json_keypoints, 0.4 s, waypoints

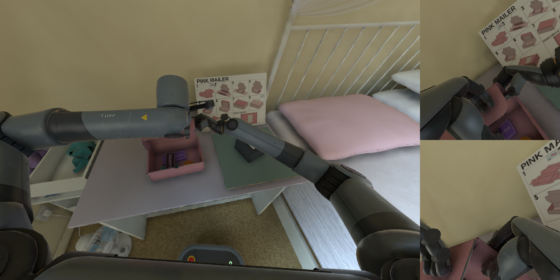R 592 126 931, -32 91 -26, 94 33 1, 5, tips 16 35 123, 24 55 123, 6 58 123, -14 60 121. L 510 115 995, -5 -2 -100, -95 -30 6, 47, tips 17 -15 123, 26 -78 125, 6 -79 125, -15 -79 121. Base. Head 3 48. Camera 128 4 1365, 67 4 -74, 5 -100 0
{"right": {"points": [630.6, 16.7, 962.3, 580.8, 121.9, 930.5, 604.0, 130.1, 930.7], "thumb": [15.7, 35.4, 122.7], "index": [24.2, 55.0, 123.1], "middle": [5.6, 58.0, 123.4], "ring": [-13.8, 60.3, 121.3]}, "left": {"points": [516.3, 117.9, 1115.3, 478.1, 105.4, 997.4, 541.9, 125.6, 993.6], "thumb": [16.8, -15.1, 123.4], "index": [26.4, -78.2, 124.5], "middle": [5.6, -79.1, 124.6], "ring": [-15.4, -78.9, 121.3]}, "base": [0.0, 0.0, 0.000], "head": [0.052, 0.839]}

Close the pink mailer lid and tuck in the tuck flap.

{"right": {"points": [631.6, 16.9, 962.8, 584.0, 123.1, 932.1, 602.9, 129.7, 932.0], "thumb": [20.6, 48.8, 118.1], "index": [24.2, 53.9, 122.5], "middle": [5.6, 55.6, 122.3], "ring": [-13.6, 55.9, 120.1]}, "left": {"points": [517.3, 117.0, 1095.4, 480.0, 105.1, 977.0, 544.0, 126.1, 973.9], "thumb": [16.5, -14.8, 124.2], "index": [26.5, -77.6, 124.7], "middle": [5.6, -78.1, 124.6], "ring": [-15.9, -79.9, 121.3]}, "head": [0.055, 0.838]}
